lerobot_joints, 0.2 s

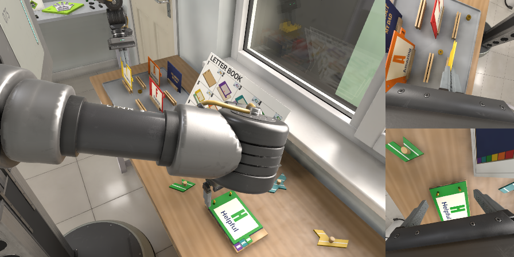R joints 77 19 -114 84 -60 -11 -126, 514 -174 62, 2 0 -100, 98 18 2, 110. L joints 75 80 -110 79 -55 30 -168, 352 573 132, -1 -45 -89, -98 -17 10, 1. Torso joints 836. Base. Camera 271 -577 730, 25 70 -67, 94 -33 0
{"right_j1.pos": 76.6, "right_j2.pos": 19.4, "right_j3.pos": -113.6, "right_j4.pos": 83.8, "right_j5.pos": -60.1, "right_j6.pos": -10.6, "right_j7.pos": -125.9, "right_grip.pos": 100, "left_j1.pos": 75.2, "left_j2.pos": 79.6, "left_j3.pos": -110.1, "left_j4.pos": 79.3, "left_j5.pos": -55.4, "left_j6.pos": 30.2, "left_j7.pos": -167.8, "left_grip.pos": 1, "t1.pos": 835.8, "forward.pos": 0.0, "left.pos": 0.0, "turn_left.pos": 0.0}

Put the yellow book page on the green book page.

{"right_j1.pos": 80.6, "right_j2.pos": 21.5, "right_j3.pos": -111.9, "right_j4.pos": 92.1, "right_j5.pos": -62.3, "right_j6.pos": -11.5, "right_j7.pos": -124.3, "right_grip.pos": 100, "left_j1.pos": 82.6, "left_j2.pos": 82.4, "left_j3.pos": -106.4, "left_j4.pos": 82.6, "left_j5.pos": -67.0, "left_j6.pos": 29.5, "left_j7.pos": -167.4, "left_grip.pos": 0, "t1.pos": 835.8, "forward.pos": 0.0, "left.pos": 0.0, "turn_left.pos": 0.0}
